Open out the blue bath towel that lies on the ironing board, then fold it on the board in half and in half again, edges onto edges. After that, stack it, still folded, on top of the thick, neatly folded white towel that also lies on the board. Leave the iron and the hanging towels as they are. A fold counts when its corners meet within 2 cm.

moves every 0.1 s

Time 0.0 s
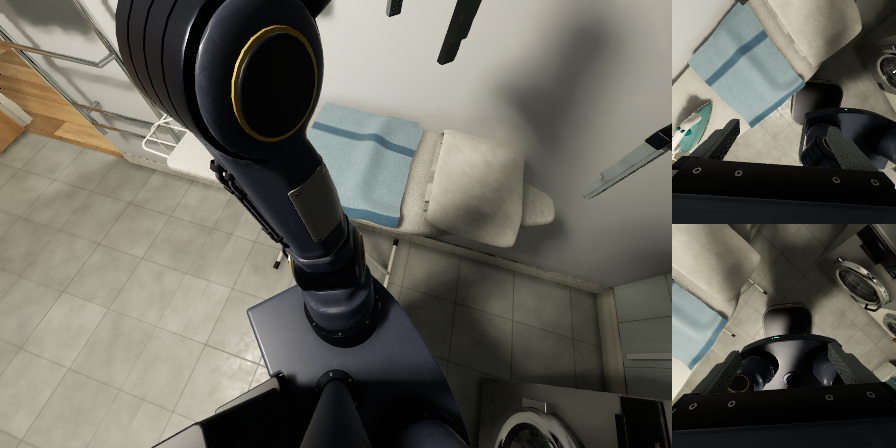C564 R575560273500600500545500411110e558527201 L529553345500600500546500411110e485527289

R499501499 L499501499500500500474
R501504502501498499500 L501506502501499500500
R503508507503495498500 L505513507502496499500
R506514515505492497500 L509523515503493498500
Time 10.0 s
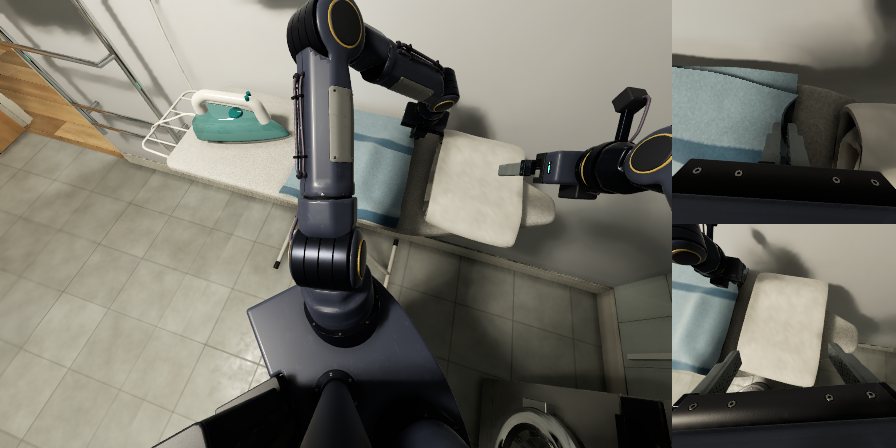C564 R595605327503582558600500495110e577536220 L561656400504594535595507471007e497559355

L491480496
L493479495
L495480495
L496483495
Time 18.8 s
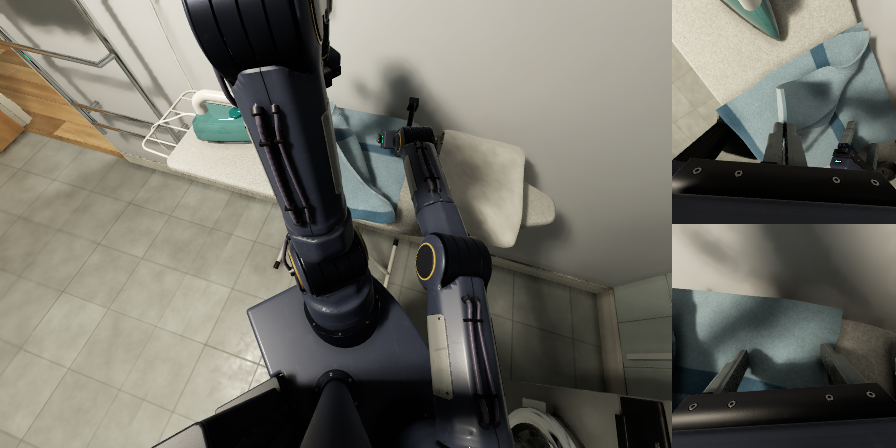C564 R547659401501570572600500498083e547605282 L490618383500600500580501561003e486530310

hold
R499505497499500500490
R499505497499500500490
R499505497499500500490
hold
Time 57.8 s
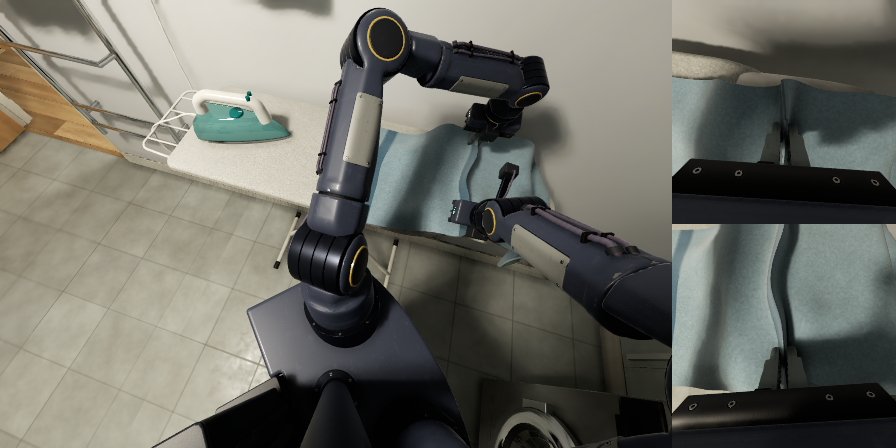C564 R577642324513586549597500474008e561539239 L596643381507596526597500474007e517567358

hold
hold
hold
hold
R503505498
hold
hold
hold
R503506498
hold
hold
hold
hold
R503505498
hold
hold
R503506498
hold
hold
R503505498
hold
R503506498
hold
hold
hold
hold
R503505498
hold
hold
R503506498
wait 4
R503504498 L502503497
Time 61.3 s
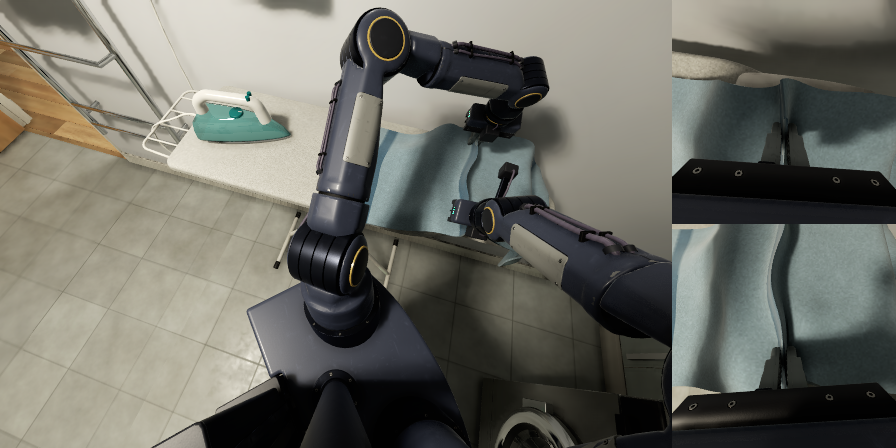C564 R577642324513586548597500474006e561539239 L596643381507596526597500474007e517567358

R503497498e500493502 L502497497e500494501
R503488498e500484502 L503488497e500485501
R501480498e500478500 L501479498e500478500
R499478498500500500490e500478499 L499476499e499477499
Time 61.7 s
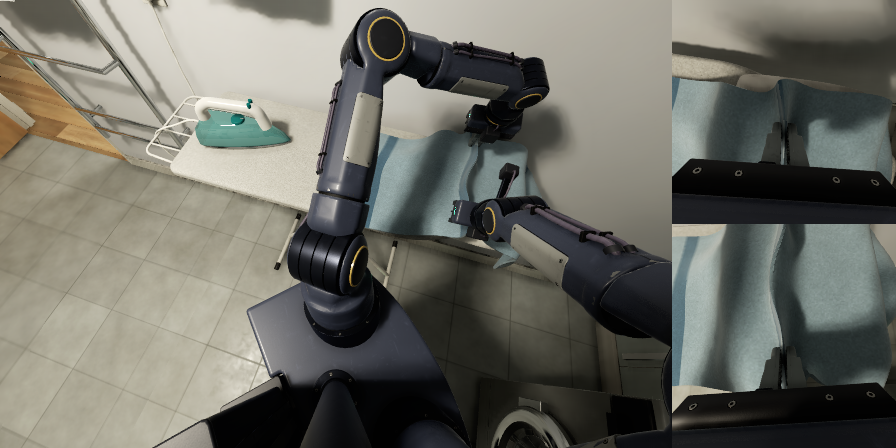C564 R578643324514587548596499474006e560540239 L596643380507597525597499474006e516569357

R498480498e500479500 L499479499e499479500
R499486499e500483502 L499486499e501484501
Re501492502
hold
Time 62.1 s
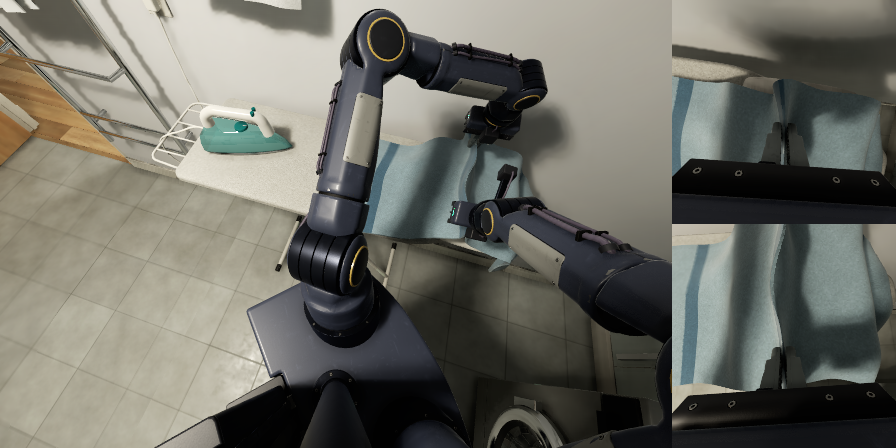C564 R578644324514587547596499474005e560539240 L596645380507597525597499474006e517568358

hold
hold
hold
hold
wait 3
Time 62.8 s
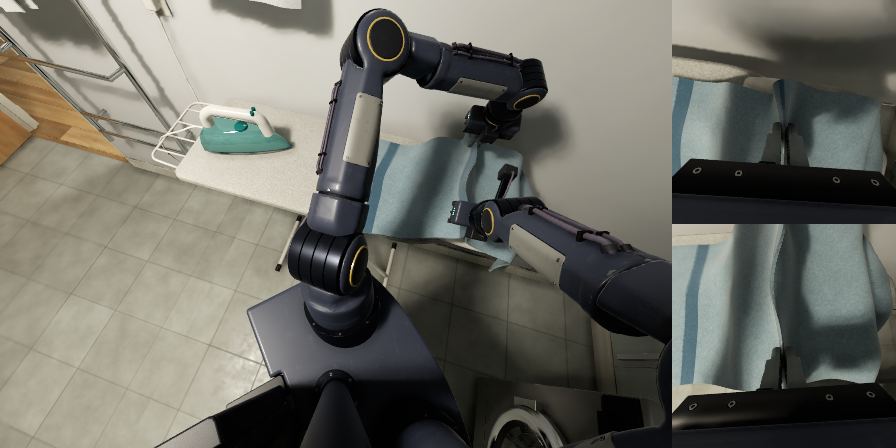C564 R578644324514587548596499474005e560539240 L596644380507597525597499474006e516568358

R498492499 L498491499
R497482499 L495481500
R494470499 L492468501
R493463500501499500500 L490461502
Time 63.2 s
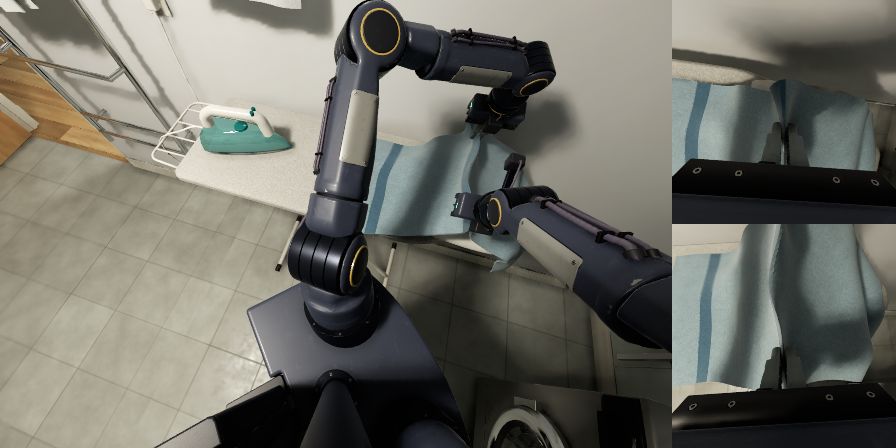C564 R576634324514587548596499474005e560536235 L594634381508597525597499474006e514564356

R492459501 L490456502e489485491
R493458501 L490456502e490487492
R493458501 L489457502
R493459501 L487458502
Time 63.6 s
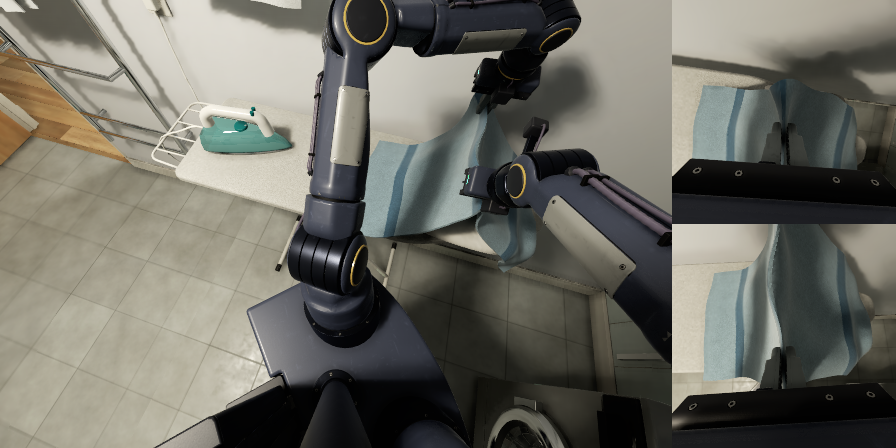C564 R573616325513587548597499474005e559532227 L589616382508597525597499474006e509557352

R492461501500499500500 L484460503500499500500
R491459502500497500500 L480460504500497500500
R489461503500492498500 L476464504500493499500e485487489
R489461504500488497500 L473467505500490498500e482488489
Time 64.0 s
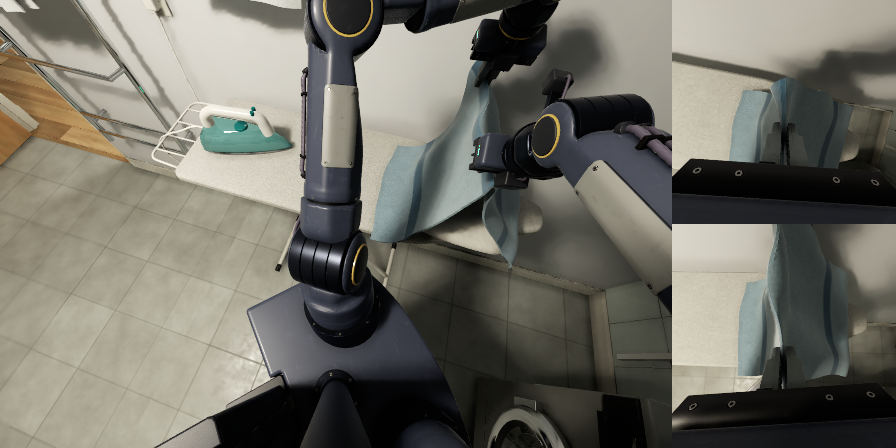C564 R570601327512586549598498480005e558530222 L582601385507597525598498479006e503550347

R488461506500486496500 L470468507500489497500
R487461507500486496500 L468469506500489497500
R488468510500486495500 L467472506500489497500
R491475513501485495500 L466474506500489497500
